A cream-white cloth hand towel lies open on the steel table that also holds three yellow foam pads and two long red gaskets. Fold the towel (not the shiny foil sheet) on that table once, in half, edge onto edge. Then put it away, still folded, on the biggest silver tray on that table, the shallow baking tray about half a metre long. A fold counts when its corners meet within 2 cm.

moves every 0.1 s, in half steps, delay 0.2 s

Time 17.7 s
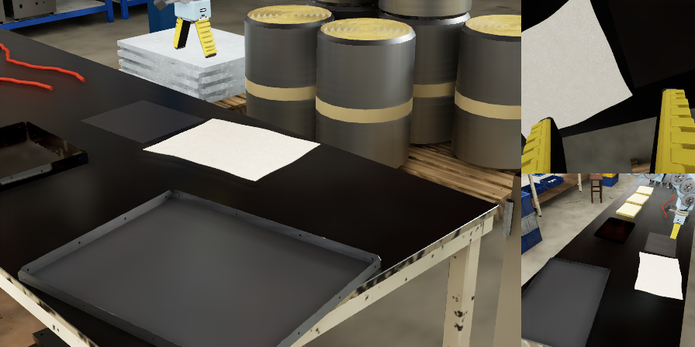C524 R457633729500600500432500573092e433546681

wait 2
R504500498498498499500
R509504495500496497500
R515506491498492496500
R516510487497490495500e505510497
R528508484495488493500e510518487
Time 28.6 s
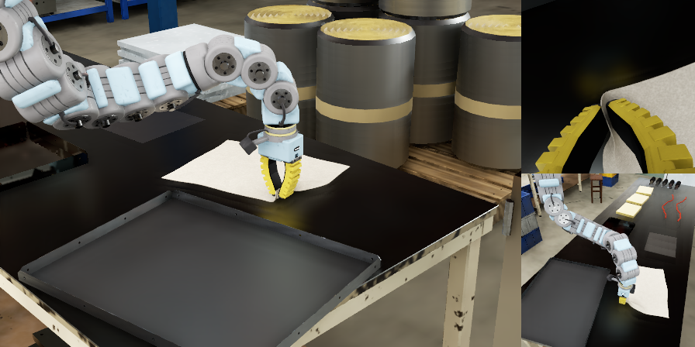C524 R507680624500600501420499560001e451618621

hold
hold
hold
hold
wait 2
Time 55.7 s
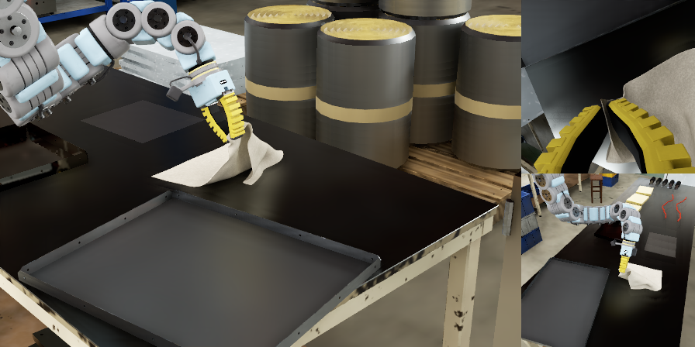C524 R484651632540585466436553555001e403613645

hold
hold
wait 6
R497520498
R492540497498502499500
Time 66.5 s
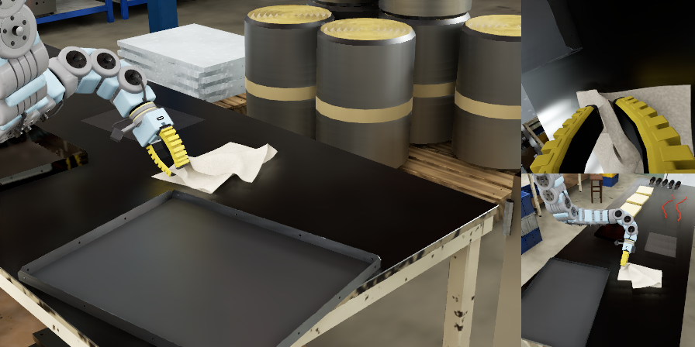C524 R451677652553571453447570547016e377631641

R461496536
R446490546
R447474545
R469438529e477456523
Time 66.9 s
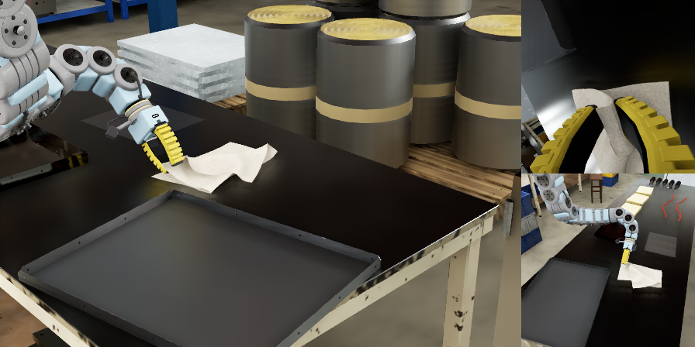C524 R447676656553571454447570547016e375630643

R491420511504504501500e488446519
R503450500512514504500
R509486495517524508500
R517500491519530508500
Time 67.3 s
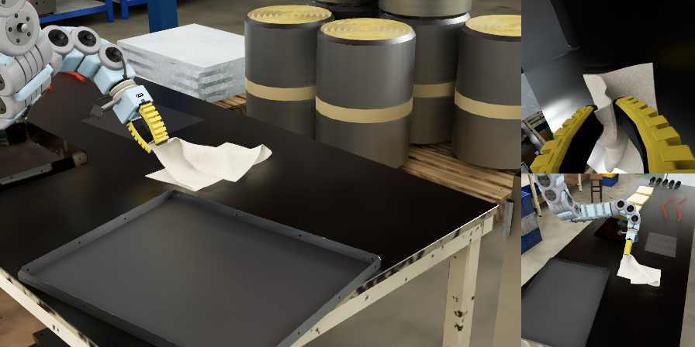C524 R440665662553572454447570548016e370621647

R522502492522530507500
R525502491524528509500
R532500492524528509500
R537500491522528507500
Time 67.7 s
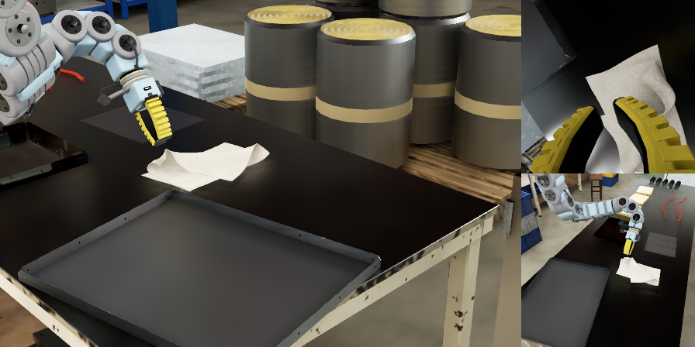C524 R443663661539581457455558568016e377617650

R540500491522530507500
R544500489523530510500
R553500488524528509500
R558500487522528507500
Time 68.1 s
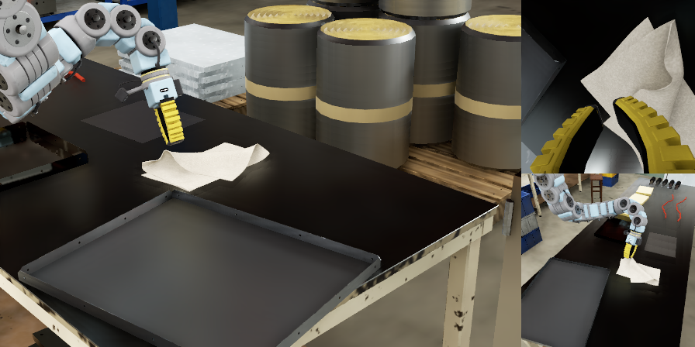C524 R450664659525590465469542585016e388614651

R560500486522528507500
R567498486524528509500
R571500485524528509500
R579500484524528509500
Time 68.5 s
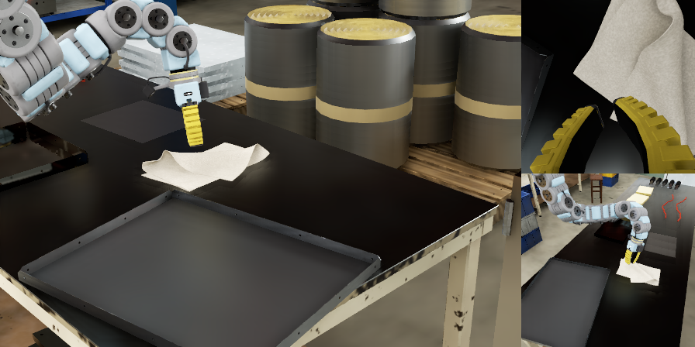C524 R463664656513597477487525596016e403611649

R578500485522528507500
R572500486521524506500
R558500487519518505500
R532500492512510501500
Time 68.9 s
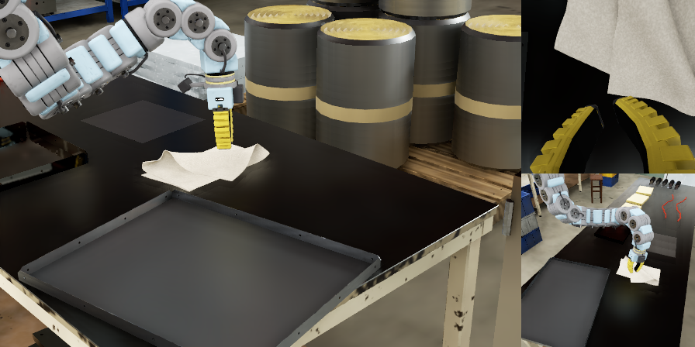C524 R480664653503600492508508599016e424609644

hold
hold
R501502498500500500500
hold
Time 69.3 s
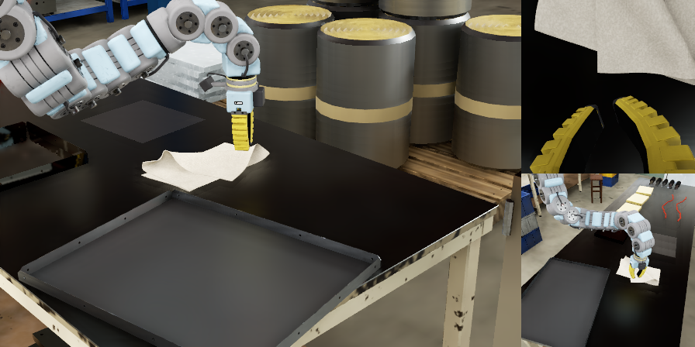C524 R487664652500600500516500599016e433608640

R500500500
R490500503500496500534
R466502511500484500500
R440504521500472500500
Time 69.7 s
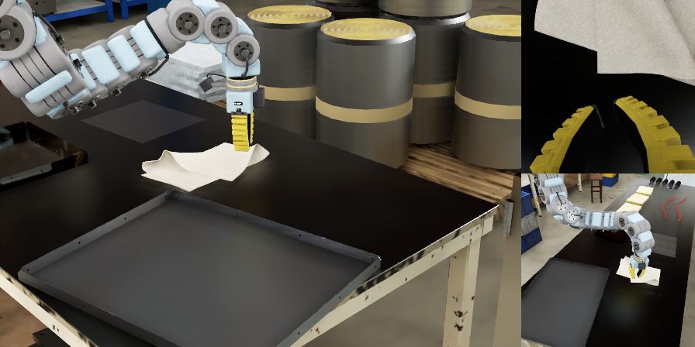C524 R487664651500600500516500599016e433608640

R426504529500464500500
R424504529497462500500
R422502530497462500500
R422502530500462500500
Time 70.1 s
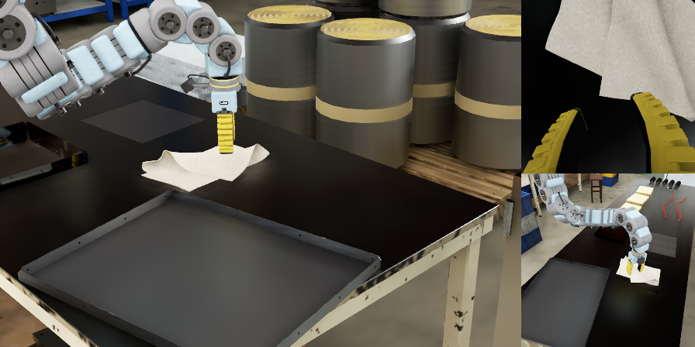C524 R476664655500600501498499600051e421608643

R422504528500462500500
R421506526497462500500
R421506529497462500500
R424504529499462502500e436506500
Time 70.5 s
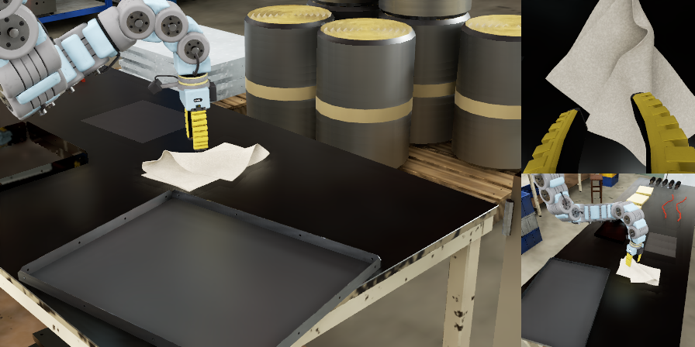C524 R461665661500600501472499596051e405608646

R424502529499462502500e437506499
R425502527500464500500e443508498
R432504525500468500500e447506496
R447504519500474500500e460502496
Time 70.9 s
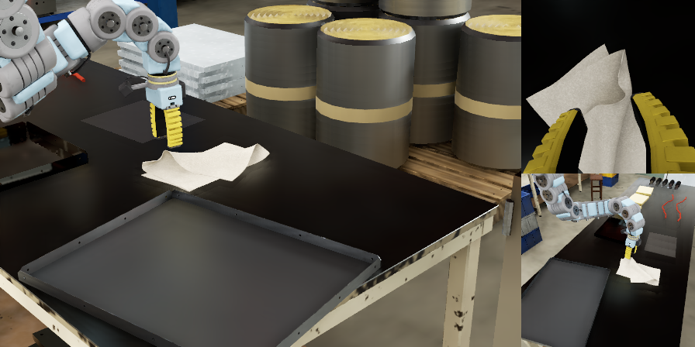C524 R442666668500600500442500582051e390608646

R471502510499486502500e480498500
R492500504e497500500
R502498501500500500500
hold
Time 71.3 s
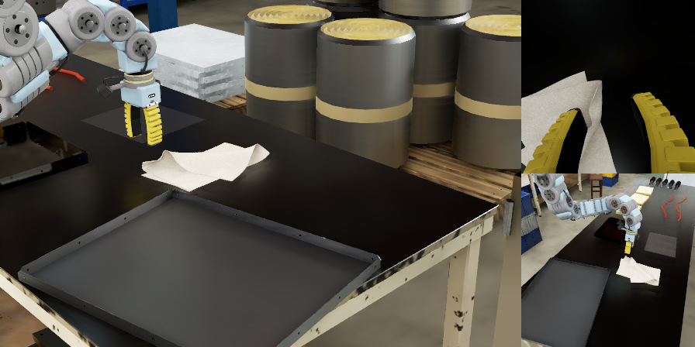C524 R430666672500600500428500569051e380609645

R502508497503500502500
R509530489508500509500e521524486
R512550484513502513500e530534478
R510558487511502511500e527538475
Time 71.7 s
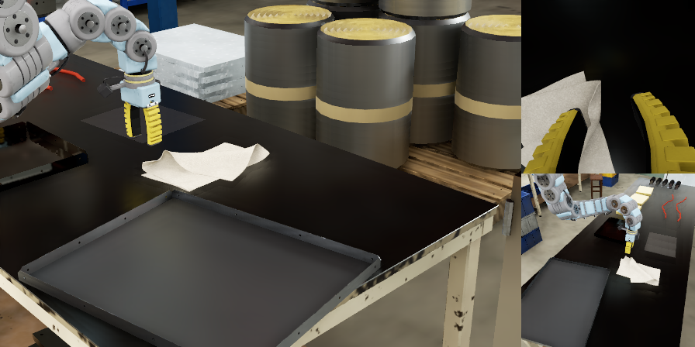C524 R430667672499600501428499569051e381609645

R502556494507500508500e520546475
R500544500e509538482
R500532500
R500516500
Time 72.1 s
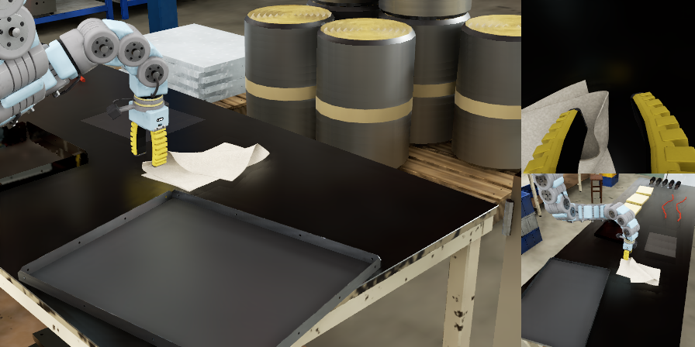C524 R432679669491599508429488569051e387618640

hold
hold
R496510499503500502460
R496510499503500502460
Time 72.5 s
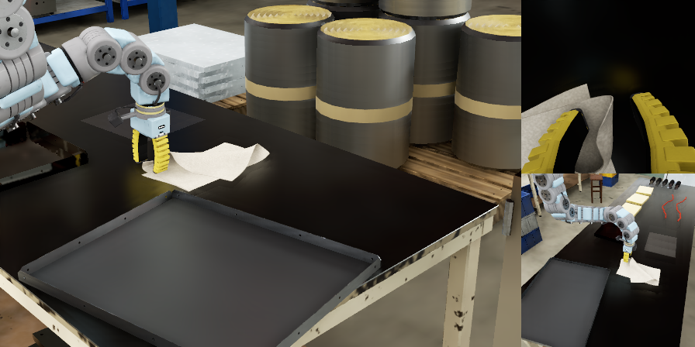C524 R433682669492599508429489569050e387621639

R496510499502500501460
R496508499502500501463
hold
R500502500
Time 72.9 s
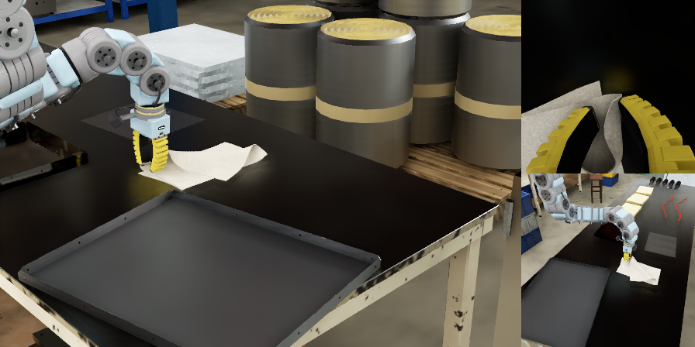C524 R433682669492599508429488569016e387621639

hold
hold
R502478497494502495500
R509450495487504487500e485472522
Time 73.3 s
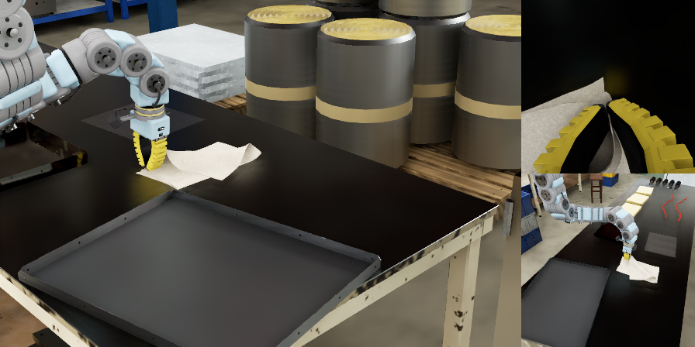C524 R432683669491599509429488569001e387621639

R519432489482504484500e484458530
R529422480481504482500e488450534
R542420467482502484500e496442530
R552424454483500486500e510444526
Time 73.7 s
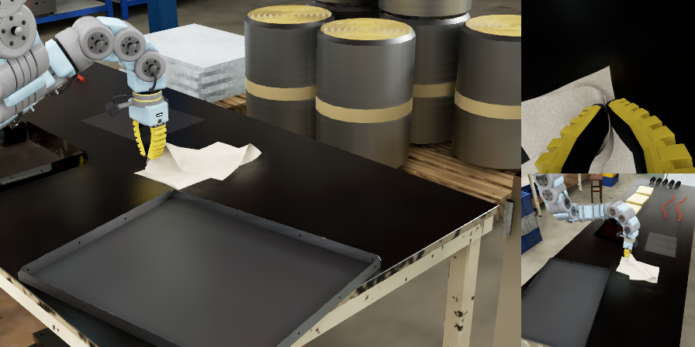C524 R435674668499600502430498571000e385616642

R565430444484500488500e529454521
R568440439487500490500
R573456433491500493500
R575472431492500494500
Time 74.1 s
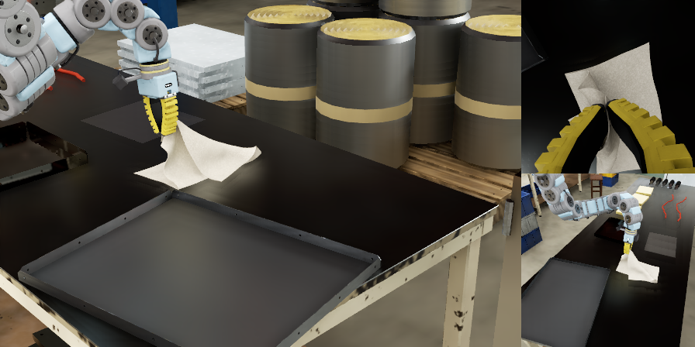C524 R446657659510599491431514571000e387604648

R571488436e559496493
R561500442
R550506450
R537506463498502499500
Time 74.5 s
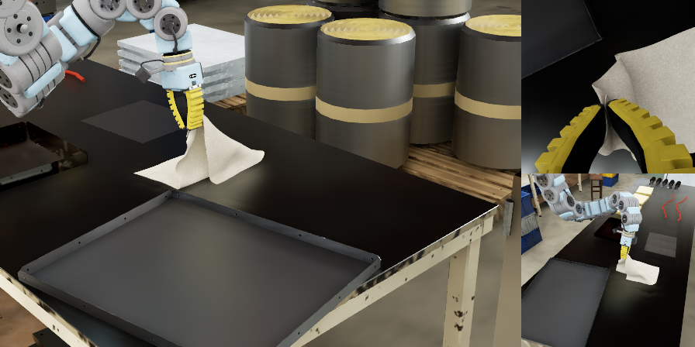C524 R462650645514598486432519570000e398602648

R520504481
hold
hold
hold
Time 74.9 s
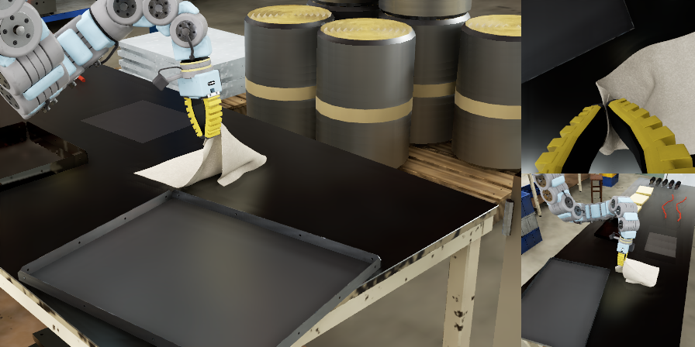C524 R470652636514598485432520571000e407604646

hold
hold
hold
hold
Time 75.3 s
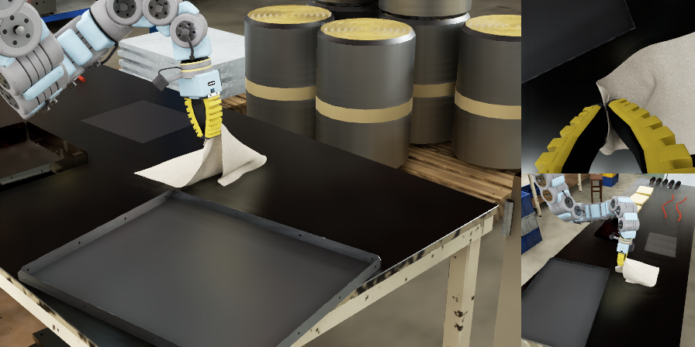C524 R470652636514598485432520571000e407604646

hold
R514514498
R525530497
R522540507497500498500
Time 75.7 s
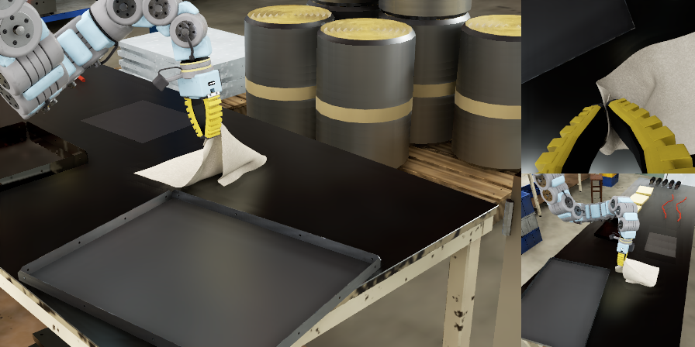C524 R470652636514598485432520571000e406604646

R511544524495500493500
R487530538492500491500
R465512541488500486500e439510513
R448502543487498484500
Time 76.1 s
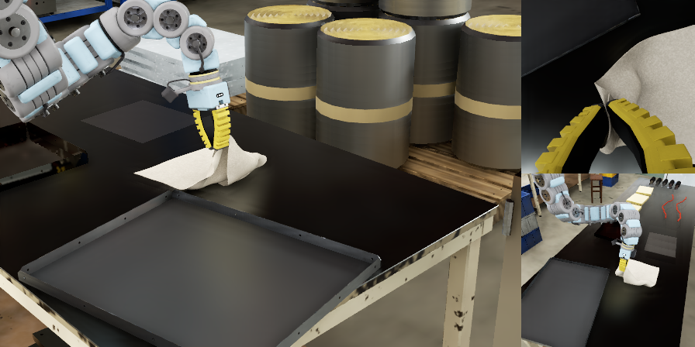C524 R474660639516597482433523570000e409609644

R443498539486498486500
R447496535486500486500
R448498530486500486500
R455500525489500489500
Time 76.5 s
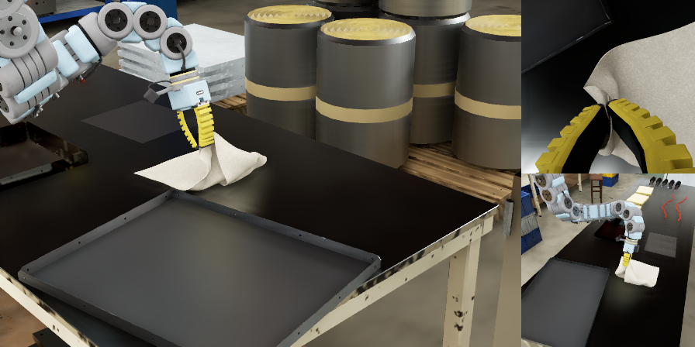C524 R465661647525593473436537567000e395612647

R464502520492500491500
R480502509494500495500
hold
R500500500
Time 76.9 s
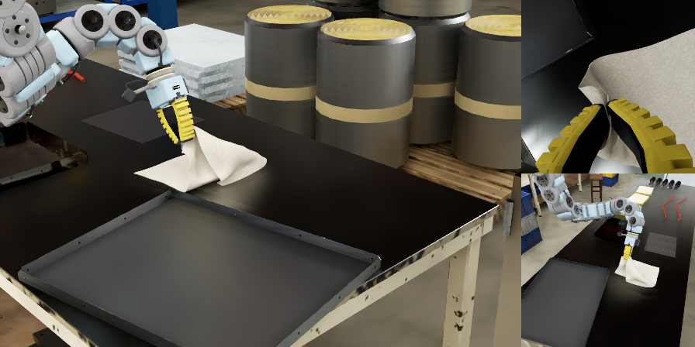C524 R455661653534587465440549563000e384615648

hold
R500500500
hold
hold
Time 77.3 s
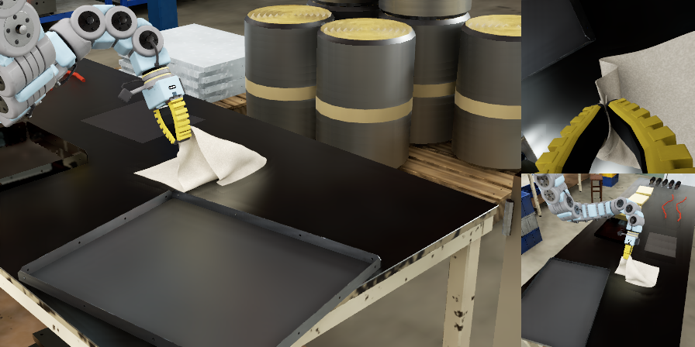C524 R454661654534587464440550563000e383615648

hold
hold
hold
hold
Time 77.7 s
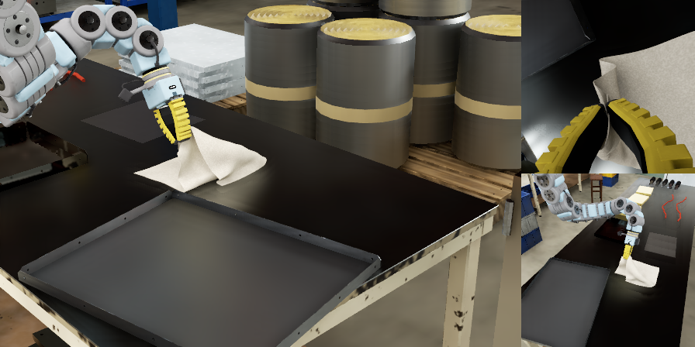C524 R454661653534587464440550563000e384615648

hold
hold
hold
hold
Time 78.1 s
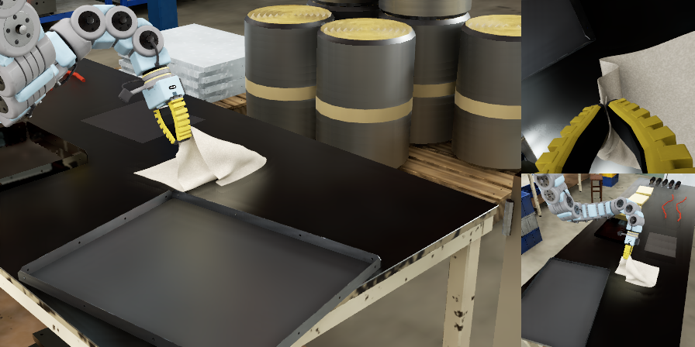C524 R454661653534587464440550563000e384615648

hold
hold
hold
hold
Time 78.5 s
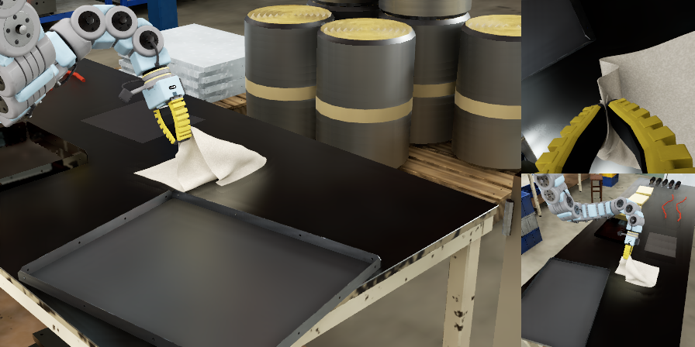C524 R454661653534587464440550563000e384615648

hold
hold
hold
hold
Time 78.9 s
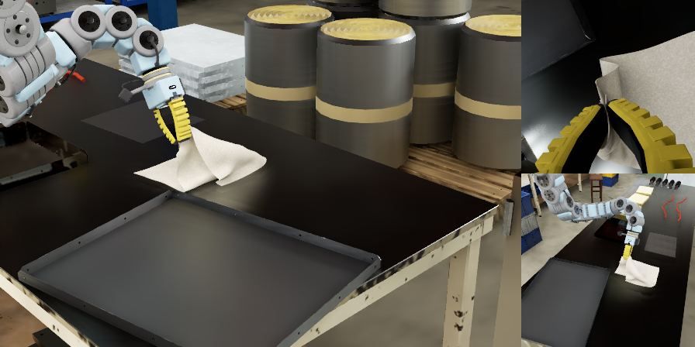C524 R454661653534587464440550563000e384615648

hold
hold
hold
hold
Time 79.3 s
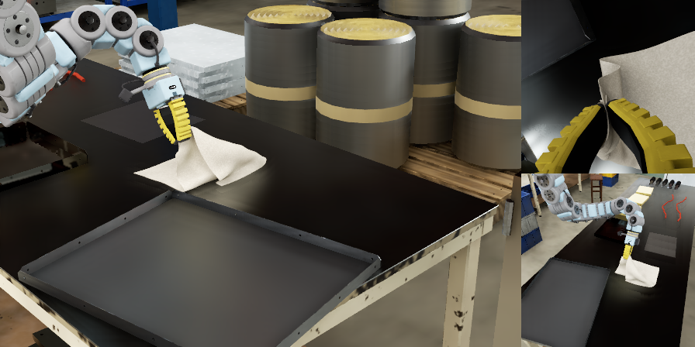C524 R454661653534587464440550563000e384615648

hold
hold
hold
hold
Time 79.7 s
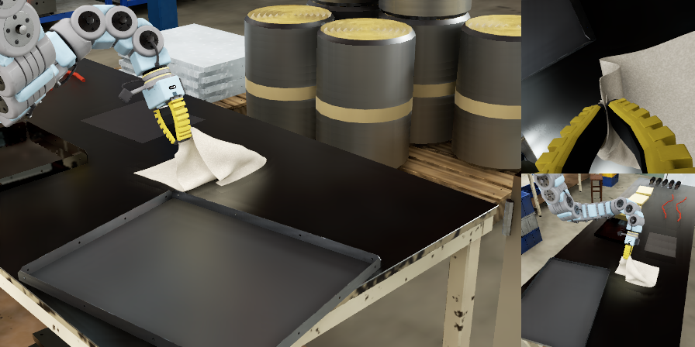C524 R454661653534587464440550563000e384615648

hold
hold
hold
hold
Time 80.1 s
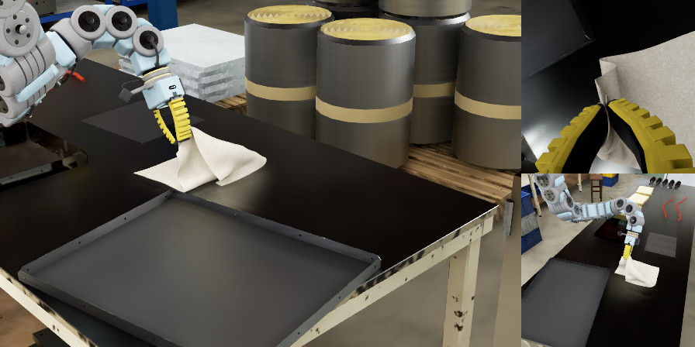C524 R454661653534587464440550563000e384615648

hold
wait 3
R485514509495500493500
R471528518487500487500
R461536523484500485500
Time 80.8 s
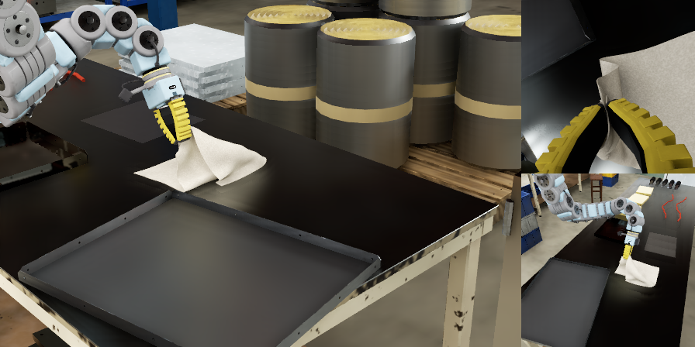C524 R454661654535586463441550563000e384615648

R464538523484500485500e470522499
R463540521487500487500e480512500
R463540521490500490500
R470536519493498492500
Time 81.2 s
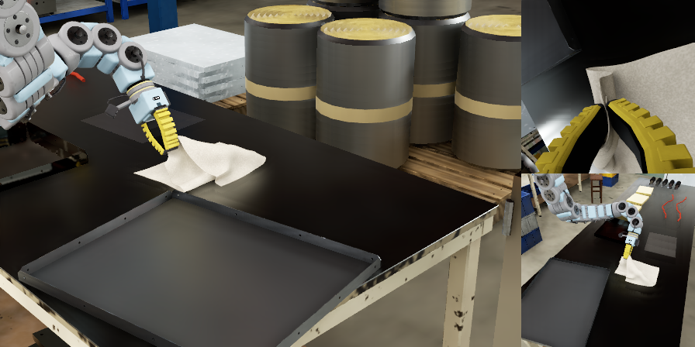C524 R445669658544576453448565555000e378622648

R476530514497498495500
R485518509498500499500
R495506503500500500500
hold
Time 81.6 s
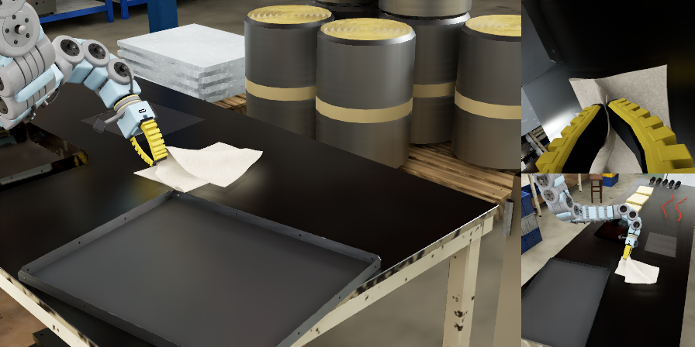C524 R439677662549571449451571551000e375626648

hold
hold
hold
hold
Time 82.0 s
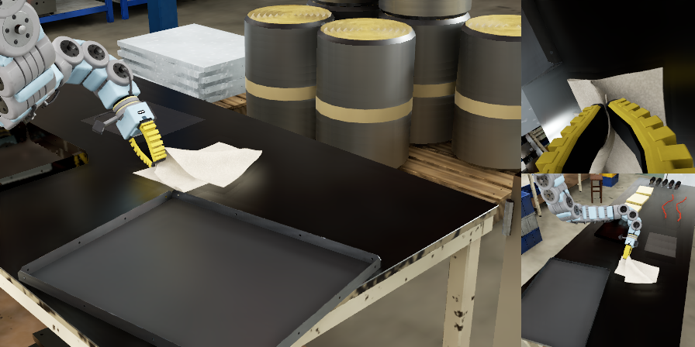C524 R439677662549571449451571551000e375626648

hold
hold
hold
hold
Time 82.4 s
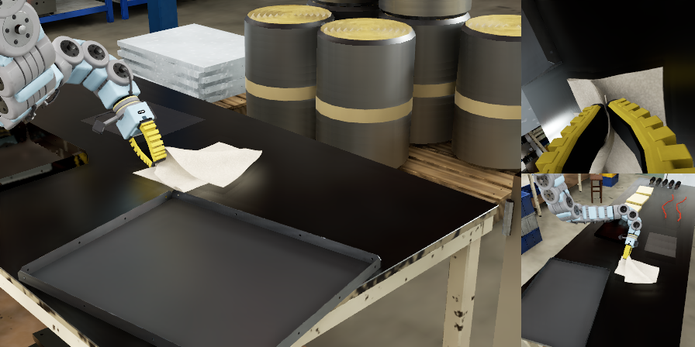C524 R439677662549571449451571551000e375626648

hold
hold
hold
hold
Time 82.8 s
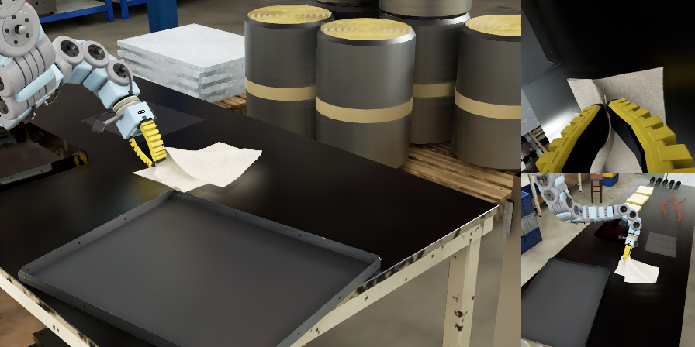C524 R439677662549571449451571551000e375626648

hold
hold
hold
hold
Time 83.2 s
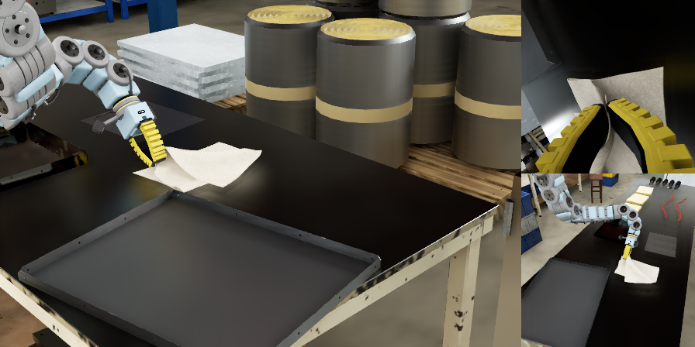C524 R439677662549571449451570551000e375626648

hold
hold
hold
hold
hold
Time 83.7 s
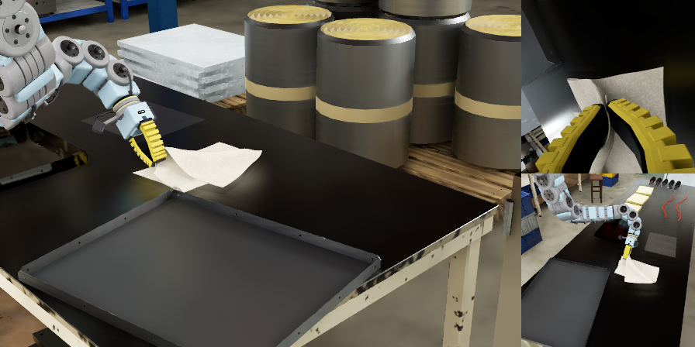C524 R439677662549571449451570551000e375626648

hold
hold
hold
hold
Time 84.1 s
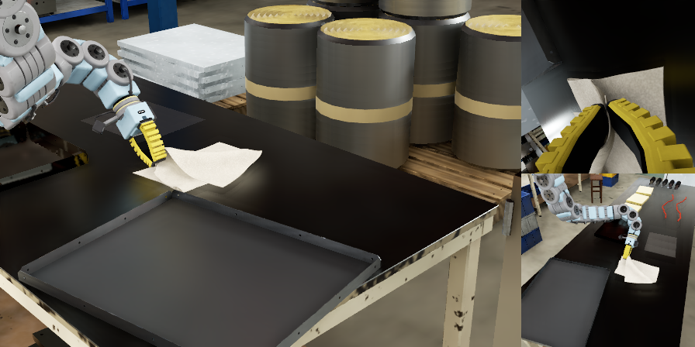C524 R439677662549571449451570551000e375626648

hold
hold
hold
hold
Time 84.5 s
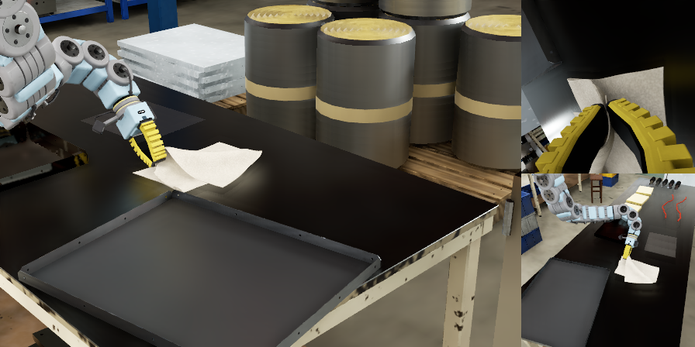C524 R439677662549571449451570551000e375626648

hold
hold
hold
hold
